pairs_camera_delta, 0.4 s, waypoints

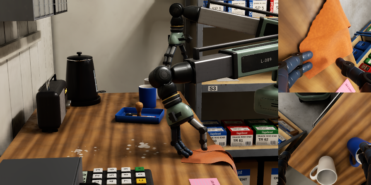R 172 -129 1908, 1 97 22, -67 18 -72, 126, tips 0 -75 146, 12 74 147, -12 74 147. L 171 172 1274, 43 90 -7, 72 -39 -58, 43, tips 0 30 146, 12 -30 147, -12 -31 147. Camera 1365, -1 -97 -22

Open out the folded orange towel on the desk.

R: position x=+0 y=+0 z=+0 | L: position x=-28 y=+7 z=-21 rotation rx=-0.5 ry=-3.9 rz=-0.5 grip=-1 thumb thumb_x=+0 thumb_y=+0 thumb_z=+0 index index_x=+0 index_y=+2 index_z=+0 middle middle_x=+0 middle_y=+1 middle_z=+0
